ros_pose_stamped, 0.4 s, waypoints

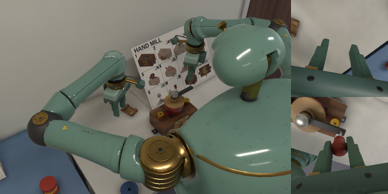R 463 -117 1026, 0 0 -100, 69 -73 0, 26. L 445 206 1002, 0 0 -100, -63 77 0, 39. Base. Camera -238 424 1731, 66 -31 -69, -45 -89 -2
right_pose: {position: {x: 0.4633, y: -0.1167, z: 1.0260}, orientation: {x: -0.929, y: -0.369, z: -0.001, w: 0.001}}
right_gripper: {position: 0.0263}
left_pose: {position: {x: 0.4448, y: 0.2060, z: 1.0022}, orientation: {x: 0.336, y: -0.942, z: -0.001, w: 0.001}}
left_gripper: {position: 0.0386}
base: {forward: 0.0000, left: 0.0000, turn_left: 0.000}

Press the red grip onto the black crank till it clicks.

right_pose: {position: {x: 0.4636, y: -0.1190, z: 1.0128}, orientation: {x: -0.929, y: -0.369, z: -0.002, w: 0.001}}
right_gripper: {position: 0.0000}
left_pose: {position: {x: 0.4445, y: 0.2058, z: 1.0026}, orientation: {x: 0.336, y: -0.942, z: -0.001, w: 0.001}}
base: {forward: 0.0000, left: 0.0001, turn_left: 0.000}
